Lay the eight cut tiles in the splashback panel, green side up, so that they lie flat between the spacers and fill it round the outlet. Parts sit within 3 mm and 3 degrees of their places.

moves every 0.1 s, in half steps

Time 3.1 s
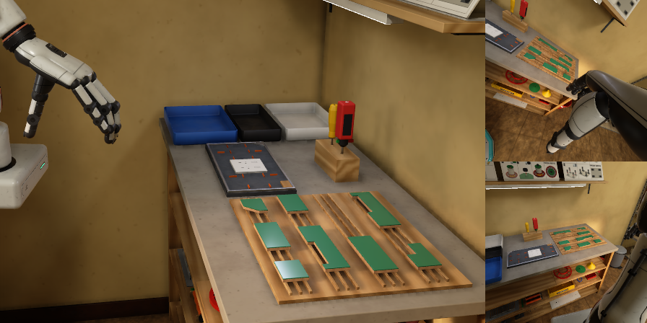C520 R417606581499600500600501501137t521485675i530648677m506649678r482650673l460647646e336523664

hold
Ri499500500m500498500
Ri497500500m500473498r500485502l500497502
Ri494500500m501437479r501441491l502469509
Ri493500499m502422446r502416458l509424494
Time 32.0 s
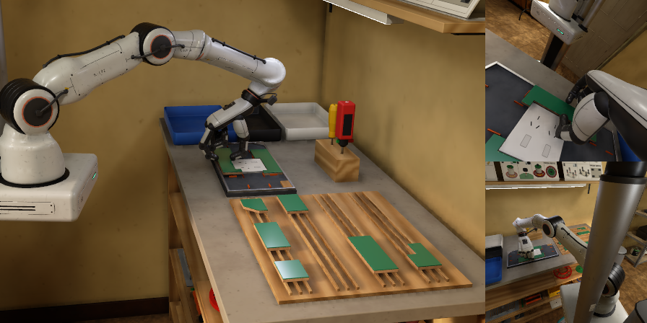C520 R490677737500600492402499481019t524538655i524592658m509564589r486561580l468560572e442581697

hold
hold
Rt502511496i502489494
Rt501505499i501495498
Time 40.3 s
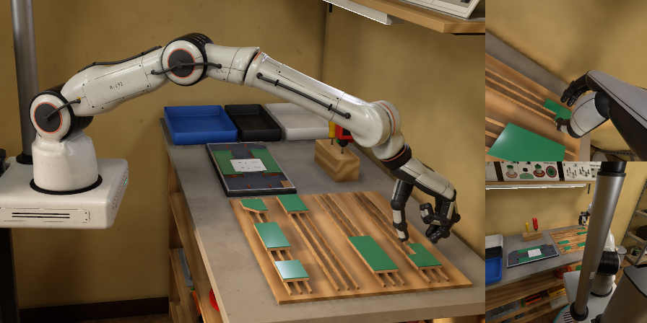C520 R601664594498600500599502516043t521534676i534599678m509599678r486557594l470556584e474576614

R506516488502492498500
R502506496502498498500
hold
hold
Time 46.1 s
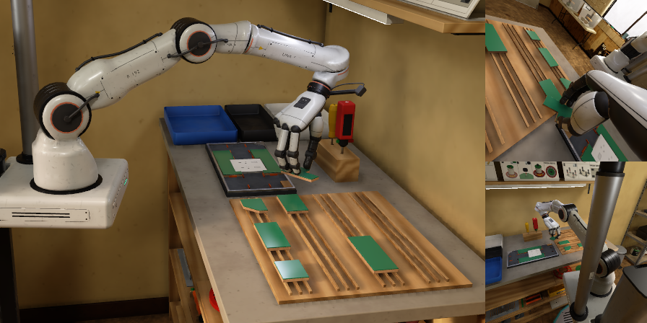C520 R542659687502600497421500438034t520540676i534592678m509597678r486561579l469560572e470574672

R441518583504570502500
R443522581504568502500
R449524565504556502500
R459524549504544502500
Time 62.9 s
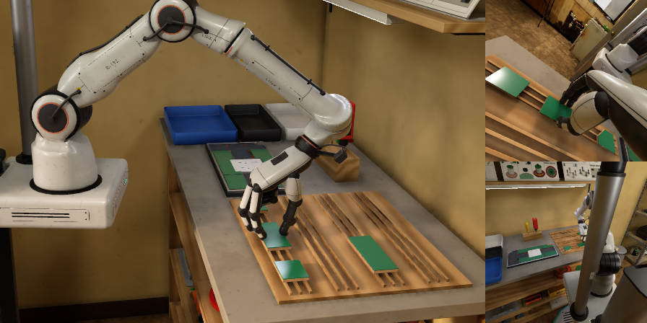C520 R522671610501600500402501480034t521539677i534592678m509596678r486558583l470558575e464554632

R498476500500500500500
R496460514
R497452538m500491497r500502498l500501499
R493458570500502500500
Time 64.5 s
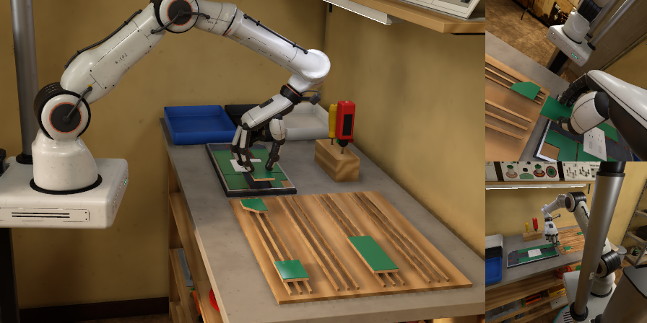C520 R515661691500600497401500487033t520540677i534591678m509597678r486560580l469559572e460556666

R493532572
R495532542
R498528514
R500518500
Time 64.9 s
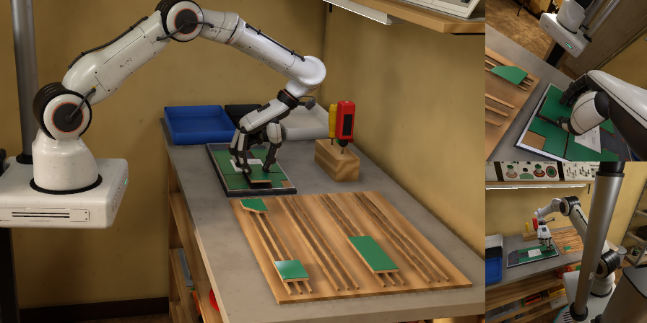C520 R514668703500600498401499488033t520540677i534591678m509597678r486560580l469559572e462561672

hold
hold
hold
hold
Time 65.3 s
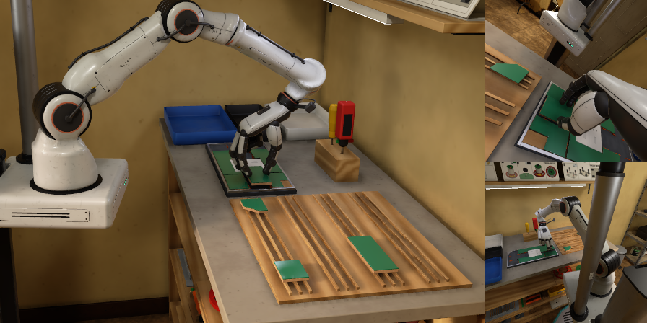C520 R514669703500600499401500488033t520540677i534591678m509597678r486560580l469559572e462562671

hold
R498498496
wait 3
R498500496
R498502496
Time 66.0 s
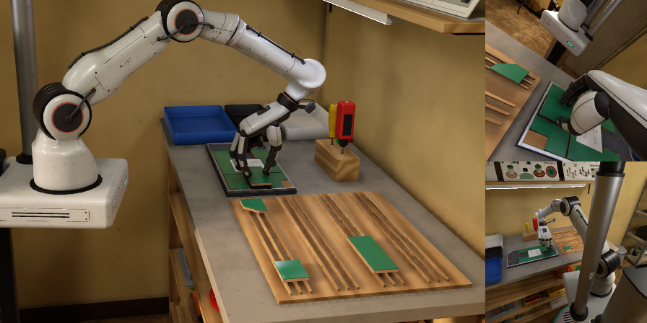C520 R514669702500600499401500488033t520540677i534591678m509597678r486560580l469559572e462561671

R498504496
R498504496
R498504496
R496502498
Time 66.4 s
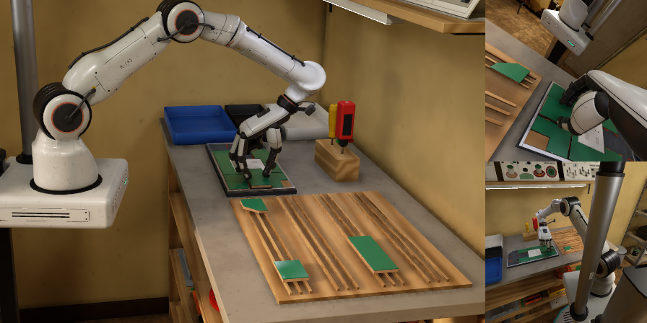C520 R514671702500600499401500488033t520540677i534591678m509597678r486560580l469559572e463562671

R496500498
hold
hold
R500502498
R500504498
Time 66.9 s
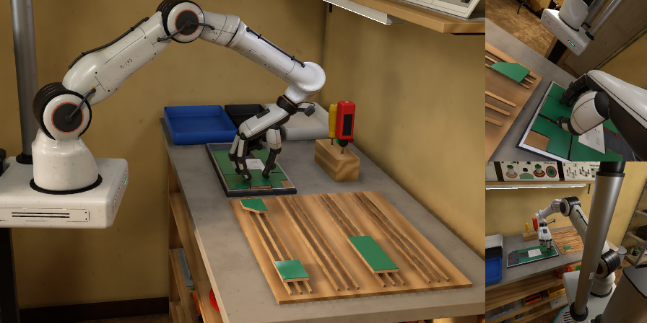C520 R514671702500600499401500488033t520540677i534591678m509597678r486560580l469559572e463562671

hold
R498498498
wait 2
R498498498t503518495i498491497m499492497r499501500l500500501
Rt502510497i499497498m499495498r500498503l500500503
Rt502501499i499502499m500498499r500498507l501497506
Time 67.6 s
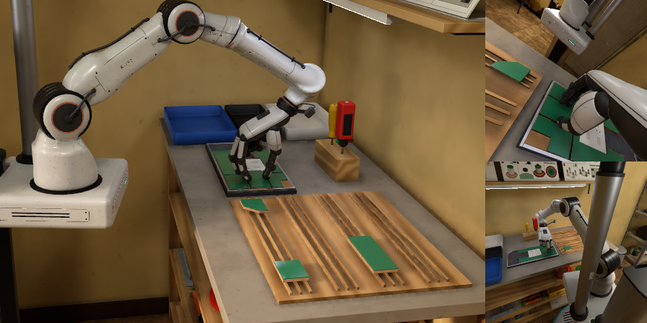C520 R514672702500600499401500488034t519539677i534591678m509597678r486560580l468559573e463562671

Rt502498500i500504500m500499500r500497512l501496510
Rt502497500i500504501l501497508
Rl501499506
R498490498t500499500r500500503
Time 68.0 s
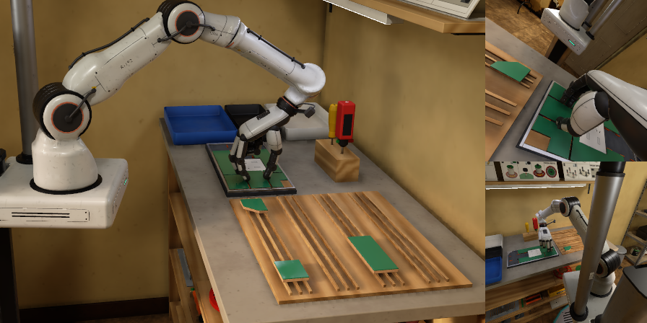C520 R514672702500600499401500488038t522537676i534596678m509596678r486557592l469555583e463562671

R498476496
R498466480
R495464454500498500500
R491472424500496500500
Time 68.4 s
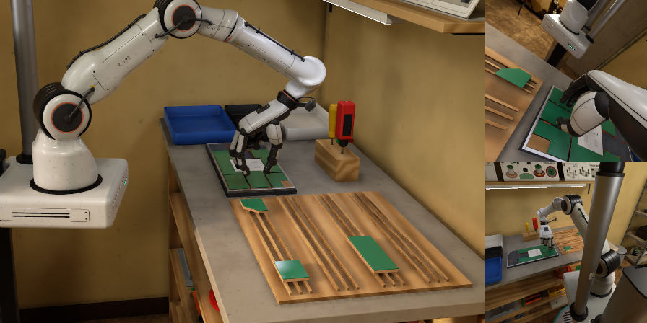C520 R514666697500600499401500487038t521537676i534596678m509596678r486557594l470555585e461558669

R488480400500494500500
R488488390500494500500
R490494390498494500500
R490500400498494500500
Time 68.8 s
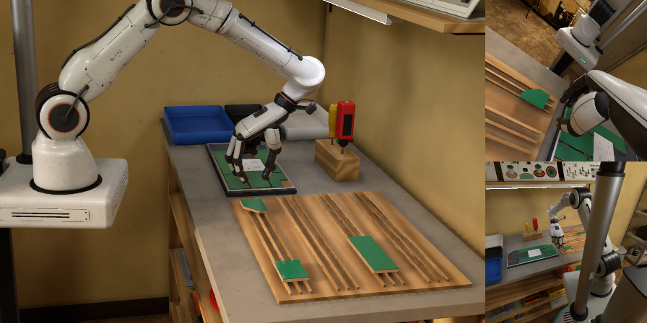C520 R512663674502600501402502482038t521537676i534596678m509596678r486557594l470555585e456549658

R491506418498496502500
R491510438
R493514462496498500500
R496512480
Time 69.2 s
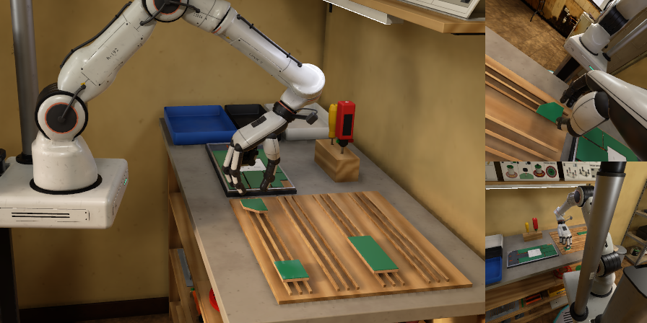C520 R511666661501600500402501480038t521537676i534596678m509596678r486557594l470555585e456547653

hold
hold
R498498500500500500500
hold
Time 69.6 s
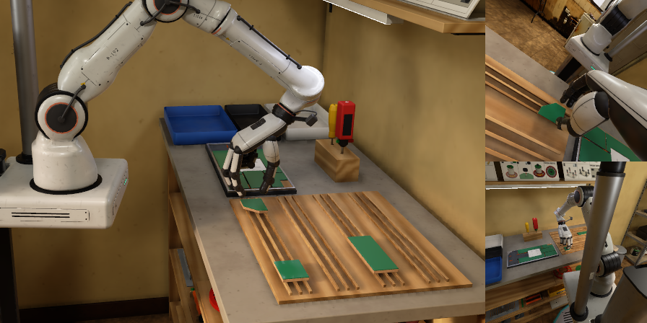C520 R510666660501600500402501480038t521537676i534596678m509596678r486557594l470555585e456547653

R498508498t500497500i500503500m500503500
R498522498
R498528498
R498518498
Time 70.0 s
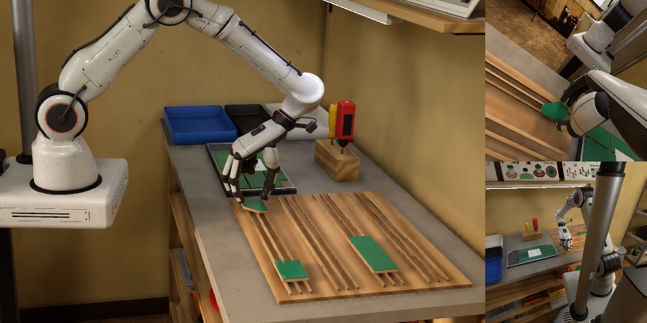C520 R510671660501600499402501480043t521534677i534599678m509599678r486557594l470555585e458549653

R498508498
hold
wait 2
Rt500505500i500494500m500495500
hold
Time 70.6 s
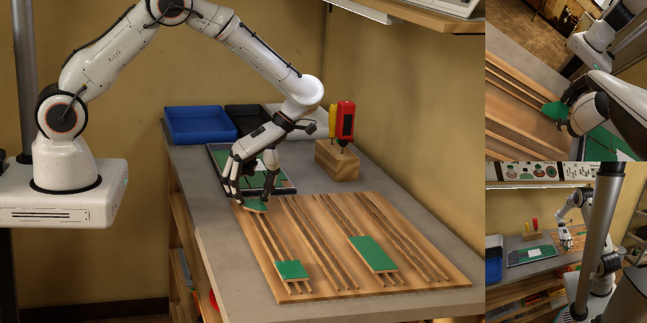C520 R510672660501600500402501480040t521536677i534597678m509597678r486557594l470555585e458549653

Rt500505500i500494500m500495500
Rt500505500i500493500m500494500
Rt500499500i500493500m500499500
Ri500493500
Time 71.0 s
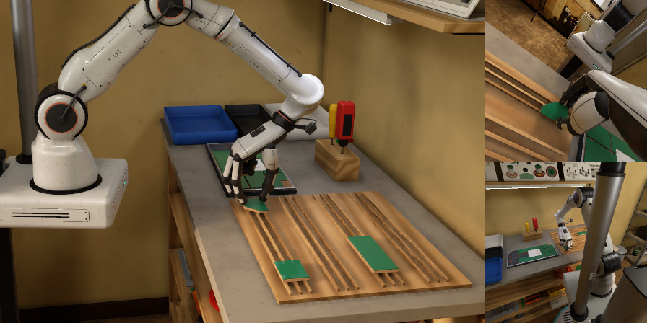C520 R510671660501600499402501480034t521537677i534590679m509594679r486557594l470555585e458549653

Rt500503499i499497499m500497499
Rt501510498i499495498m500495498r500500498l500500498
Rt501517496i498492497m500492497r500500496l501500496
Rt502521495i498490497m500490496r500500496
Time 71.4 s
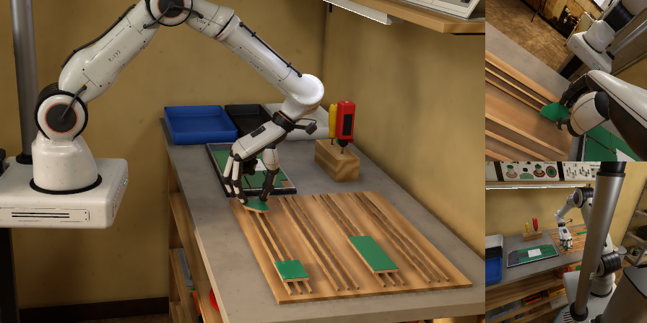C520 R510671660501600499402501480034t520537677i534589678m509594678r486557591l470556582e458549653

Rr500500496l501501496
Rr500500496l501501496
Ri499491497r500501496
Rr500501496l500501497
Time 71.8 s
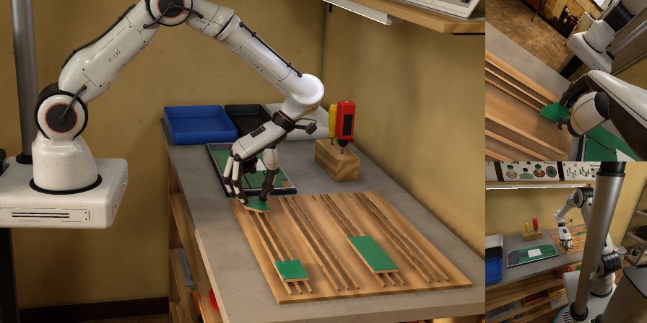C520 R510671660501600499402501480033t520537677i534589678m510594678r486557586l470557578e458549653

R498492498r500501496l500501497
R498474500
R498460514500490500500r500501496l500501497
R501456538500470500500
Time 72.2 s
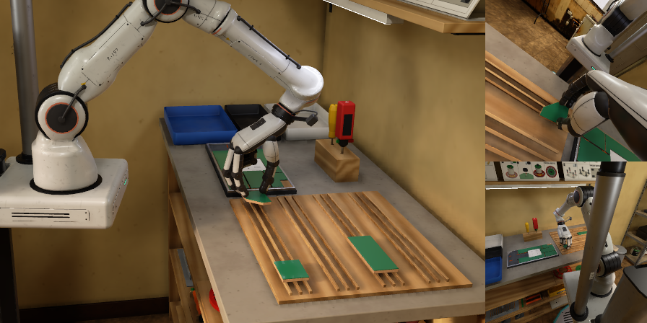C520 R511666662501600500404501474033t519537677i534588678m510594678r486558582l469558574e456547654

R503462564500452500500
R503470582498440500500r499502498l500501499
R502478592498432500500
R502484594498430500500
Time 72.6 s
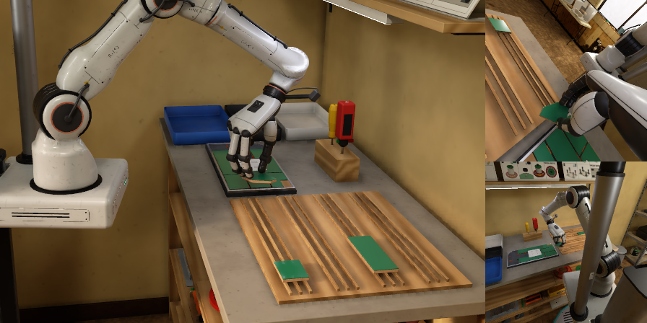C520 R512660681501600500426501433033t519537677i534588678m510594678r486560580l469559573e451547665

R502488592500430500500
R504492592500430500500
R506492592500430498500
R504494594502428498500
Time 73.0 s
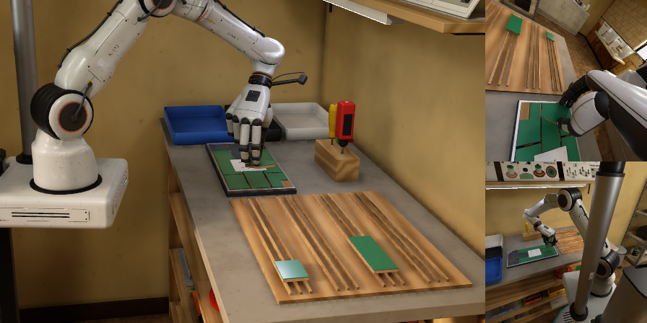C520 R513658702500600500472500404033t519537677i534588678m510594678r486560580l469559573e445548677

R502494590502430498500
R502494590502430498500
R504494590502430498500
R506496592502430498500
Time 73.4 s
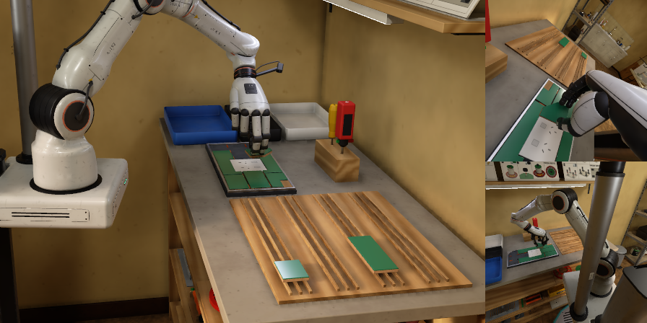C520 R514658723500600500525500403033t519537677i534588678m510594678r486560580l469559573e438548684

R506498592502430498500
R502500592504430498500
R502500590504430498500
R506500592504430498500
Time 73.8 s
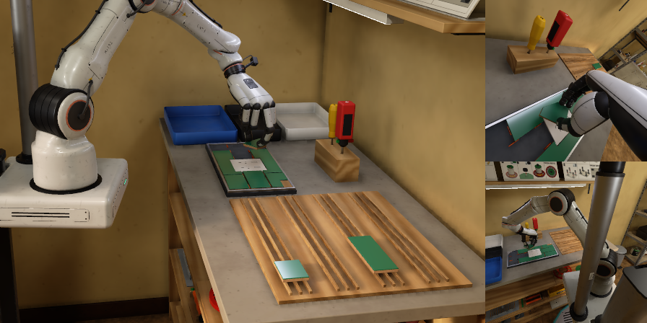C520 R514658744499600499571500430033t519537677i534588678m510594678r486560580l469559573e433547688

R506504592504430498500
R506508592504428498500
R504512588504430498500
R504514586506434498500
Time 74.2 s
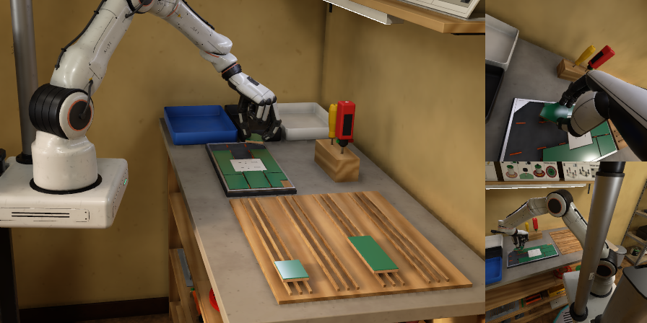C520 R515661765500600498597500477033t519537677i534588678m510594678r486560580l469559573e431548691

R503518580506440500500
R503524566506450500500
R503526542506468498500
R502524518506486498500
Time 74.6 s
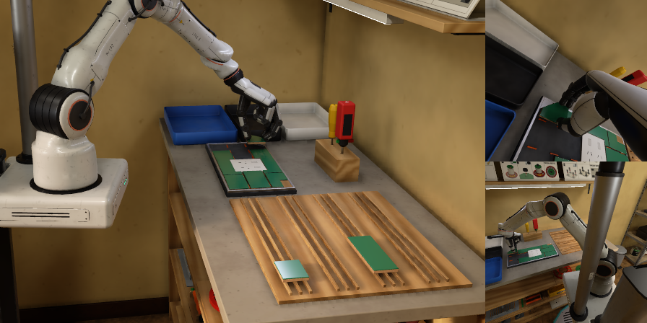C520 R515667778500600499600500509033t519537677i534588678m510594678r486560580l469559573e432551693

R502518502506496500500
hold
hold
hold
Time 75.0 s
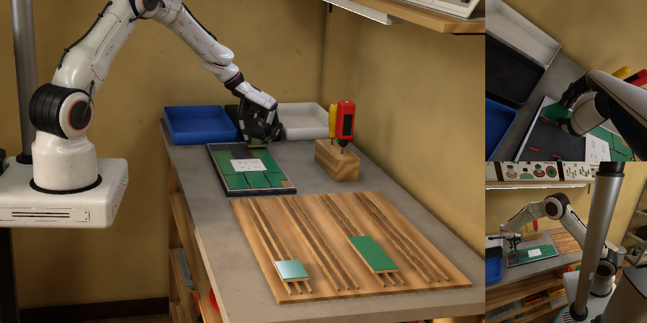C520 R516669778500600501600500510033t519537677i534588678m510594678r486560580l469559573e433552694

hold
R500500496
R502504496
R502506498
R500506500
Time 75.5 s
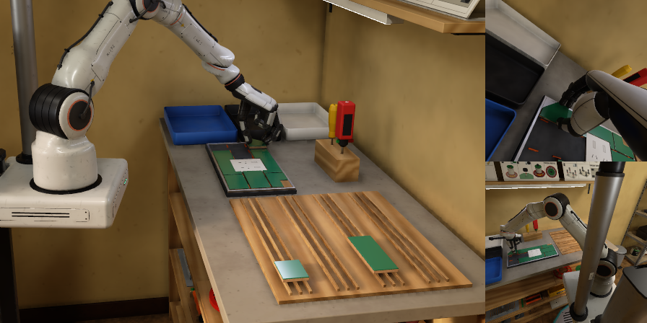C520 R516670778500600501600500510033t519537677i534588678m510594678r486560580l469559573e434552694

hold
R498502498
hold
hold
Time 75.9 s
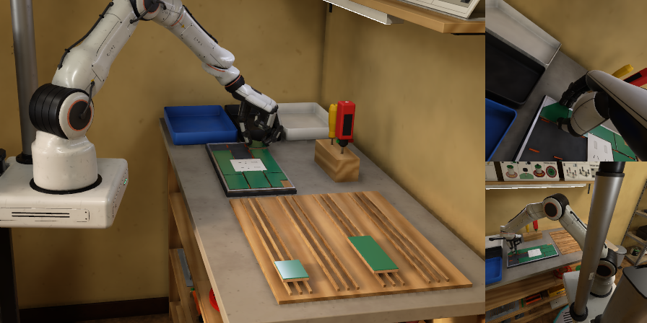C520 R516671778500600501600500510033t519537677i534588678m510594678r486560580l469559573e434553694

hold
R500502496498498500500
R500504496
R498504496
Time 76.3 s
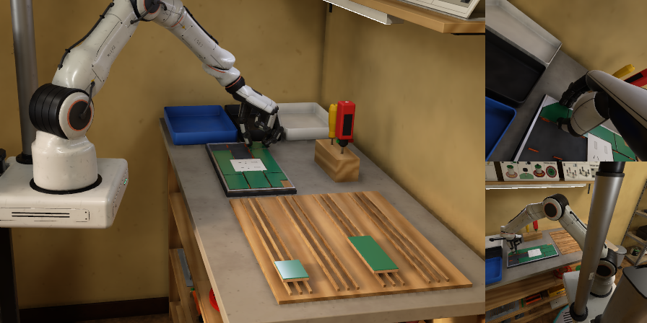C520 R516672777500600500599500510033t519537677i534588678m510594678r486560580l469559573e434553694

hold
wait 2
Rr500502500
Rt503516496i499496498m499493497r500500502l501499502
Rt502507499i499502500m499498499r500498509l502496505
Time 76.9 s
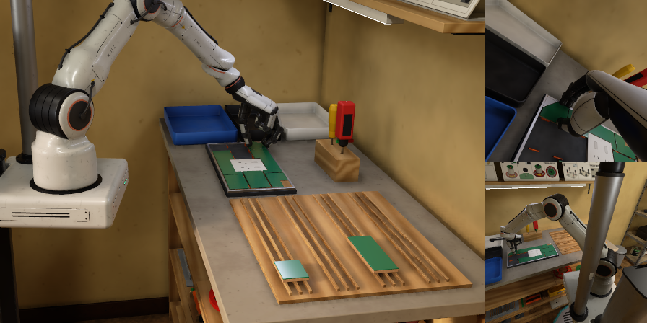C520 R516672777500600500599500511033t519537677i534589678m510594678r486560581l469559574e434553694

Rt502501499i500507500m499502499r500498507l501497510
Rt502500500i500507501m499502500r500498511
R500498498i500506500l500500506
R500496498i500502500m500501500r500498504
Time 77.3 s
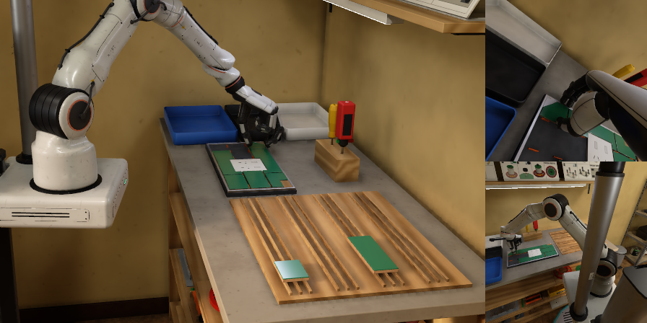C520 R516672777500600500599500511038t521537677i533596678m509596678r486557593l470556583e434553694

R500482496r500500502l501499502
R502464490
R509452466
R517446438500498500500
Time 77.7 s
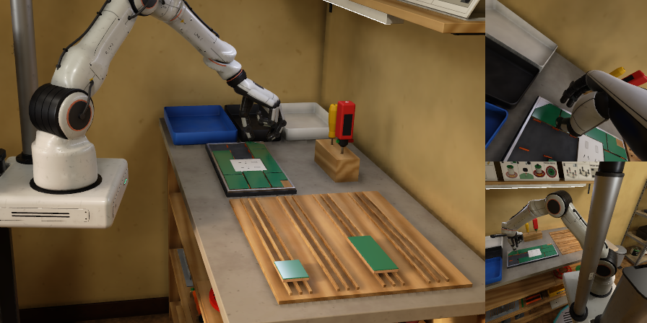C520 R518665772500600500599500511038t522537677i534596678m509596678r486557594l470555585e433550691

R526452410
R536460389
R540470375500498502500
R542474369
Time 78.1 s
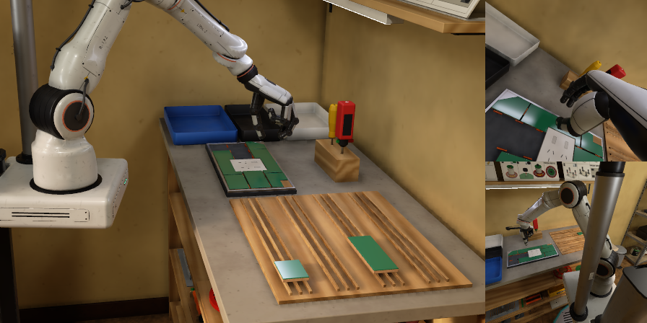C520 R526657748499600501599500513038t522537677i534596678m509596678r486557594l470555585e432539676

R540480371
R540484371498498500500
R538486369
R538488371
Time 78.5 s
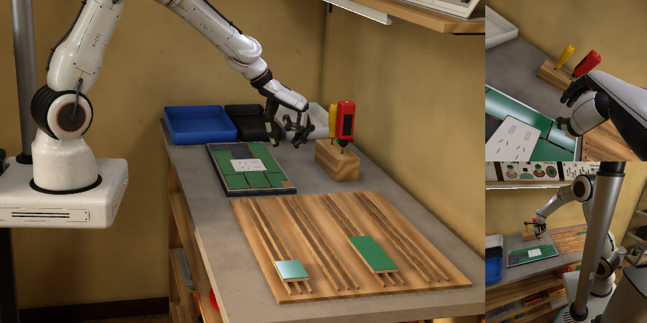C520 R535654720499600501599501514038t522537677i534596678m509596678r486557594l470555585e431533663

R538492371500500500500
R540494369498498500500
R540494373
R540494375
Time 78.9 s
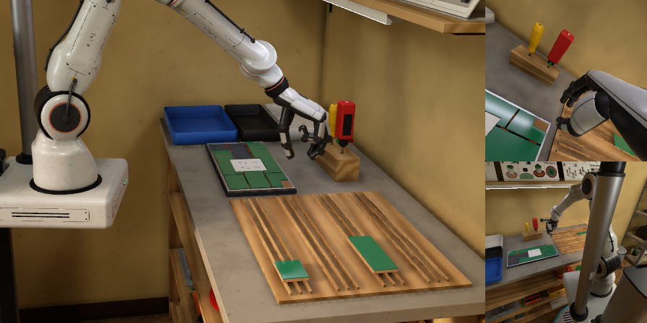C520 R545653692499600500599501515038t522537677i534596678m509596678r486557594l470555585e431531653

R540494377500498500500
R540496381
R540500377
R540502375498498498500
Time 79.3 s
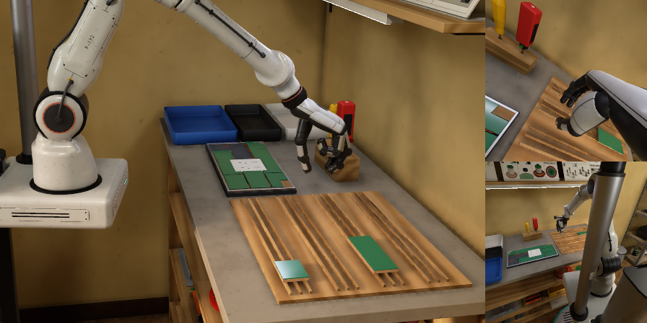C520 R554653666499600501599501517038t522537677i534596678m509596678r486557594l470555585e435532645

R538502375
R536506373498498500500
R536510369
R538510371500498498500
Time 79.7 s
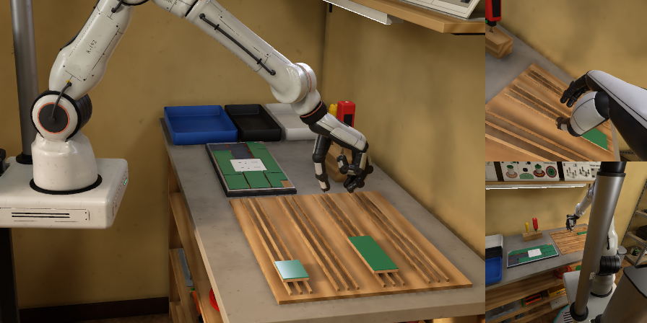C520 R563655638498600501598502518038t522537677i534596678m509596678r486557594l470555585e442536636

R538510373
R536512379498498498500
R536518379
R536526385
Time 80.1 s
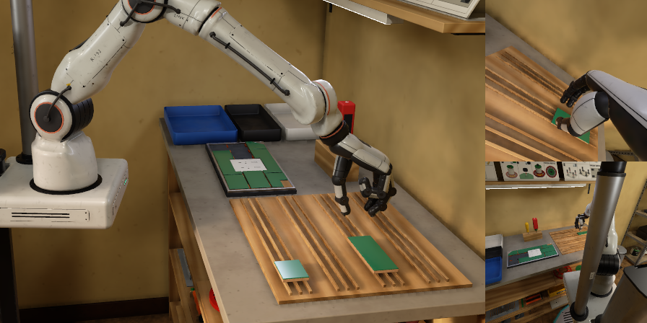C520 R571658612498600501598501520038t522537677i534596678m509596678r486557594l470555585e451543625

R530530401500500498500
R523530426
R513526454498500498500
R508524478
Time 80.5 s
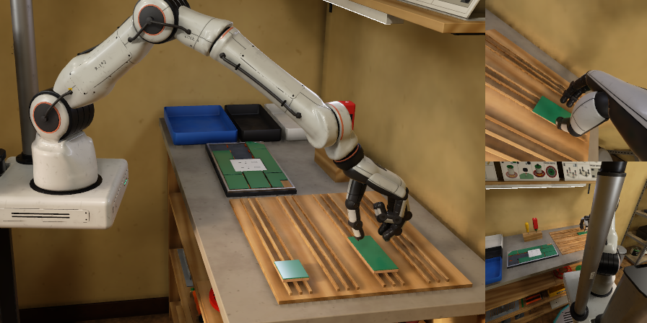C520 R576665597498600501598502521038t522537677i534596678m509596678r486557594l470555585e459552616

R502514494
hold
R498496502
hold
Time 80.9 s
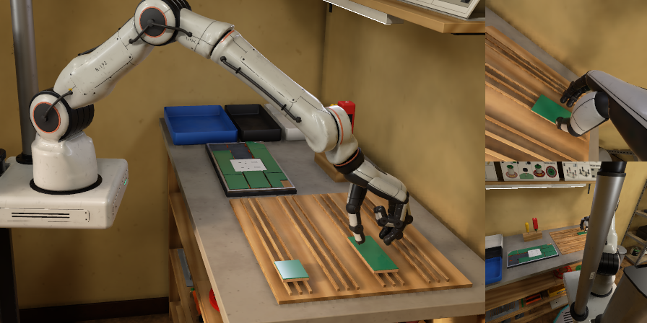C520 R577666597499600500598501520038t522537677i534596678m509596678r486557594l470555585e459554616

hold
hold
R498498502
R498498504
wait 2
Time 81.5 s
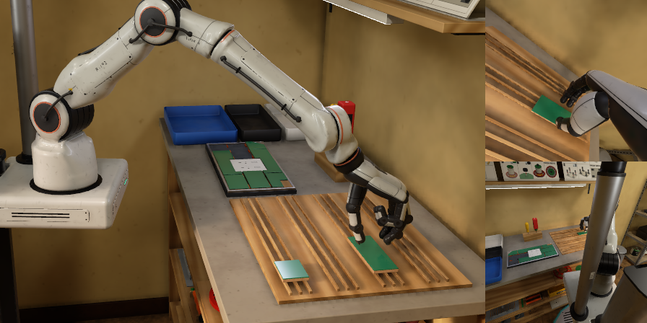C520 R577666597499600500598501520038t522537677i534596678m509596678r486557594l470555585e459553616

hold
R496512500t500497500i500503500m500502500
R494526500
R494526500m500502500
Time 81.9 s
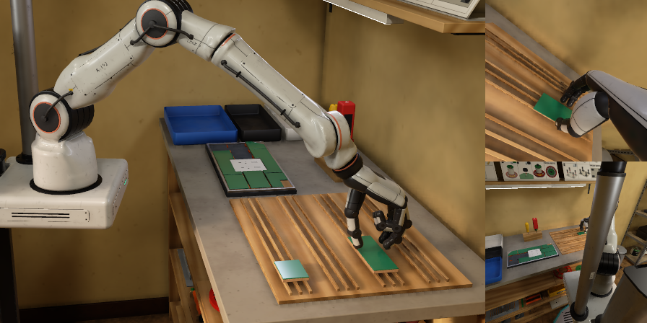C520 R576670597499600500598501520043t521535677i534598678m509598678r486557594l470555585e460554616

R498514500
hold
R498500502
hold
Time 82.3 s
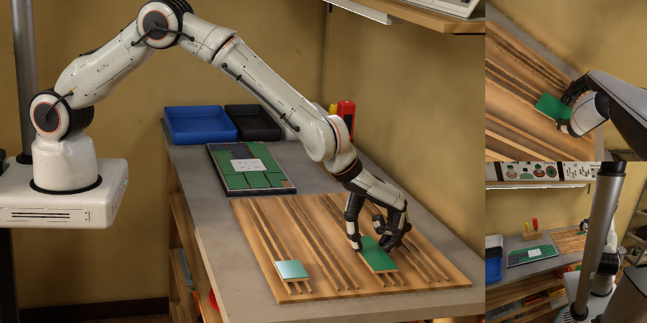C520 R576672597499600500598501520043t521534677i534599678m509599678r486557594l470555585e461555615

hold
R498498500t500504500i500497500m500498500
Rt500506500i500495500m500495500
hold
Rt500505500i500495500m500501500
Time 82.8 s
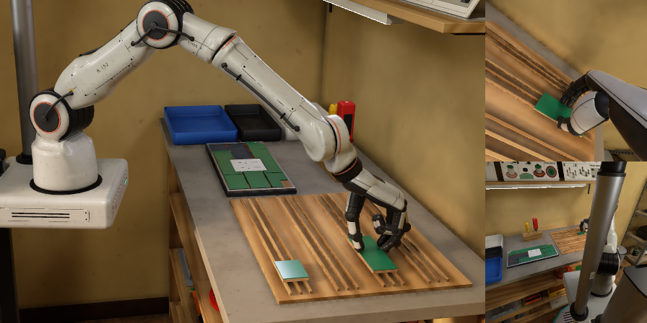C520 R576671597499600500598501520035t522539677i534594678m509596678r486557594l470555585e461555615

Rt499500500i500495500m500501500
Ri500495500
Rt500504499i500498499m500497499
Rt501512497i499496498m500494498r500500497l500501497
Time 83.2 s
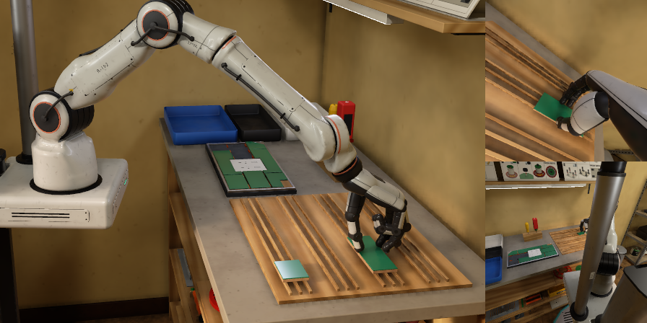C520 R576671597499600500598501520035t521538677i534592678m509596678r486557594l470555585e461555615

Rt502519495i499493497m500491497r500500496l501500496
R498496500t502521494i499491497m500491497r500500496l501501496
R498482500i499491498r500500496l501501496
R498462506r500500496l501501496
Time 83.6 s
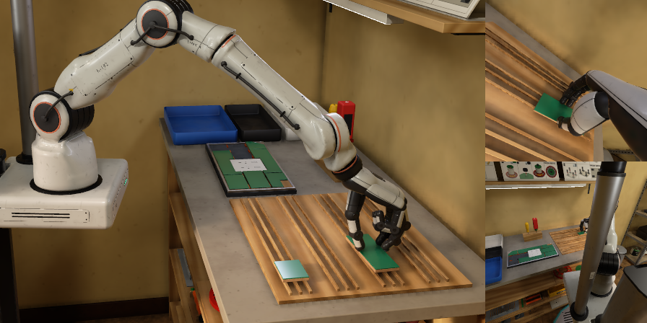C520 R576669597499600500598501520034t519540676i534592678m510597678r486557589l470556580e460555616

R495446530r500500496
R489442560r500501496l500501497
R480448594r500501496l500501497
R472456619
